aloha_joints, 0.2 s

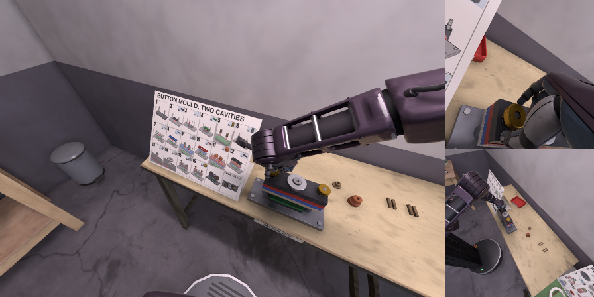R joints 122 2 -128 113 -103 70 -45, 460 19 152, 0 0 -100, 91 -42 0, 27, tips 13 12 104, 13 67 105, 6 37 62, -8 34 55, -18 33 49. Torso joints 679. Base. Camera 124 33 561, 63 30 -72, 43 -90 0
[2.122, 0.042, -2.233, 1.975, -1.799, 1.224, -0.788, 0.34, 0.013, 0.012, 0.104, 0.013, 0.067, 0.105, 0.006, 0.037, 0.062, -0.008, 0.034, 0.055, -0.018, 0.033, 0.049, 0.679, 0.000, 0.000, 0.000]

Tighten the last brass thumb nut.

[2.094, 0.154, -2.215, 2.059, -1.989, 1.142, -0.979, 0.34, 0.013, 0.012, 0.104, 0.013, 0.067, 0.106, 0.006, 0.037, 0.062, -0.008, 0.034, 0.055, -0.017, 0.032, 0.050, 0.679, 0.000, 0.000, 0.000]
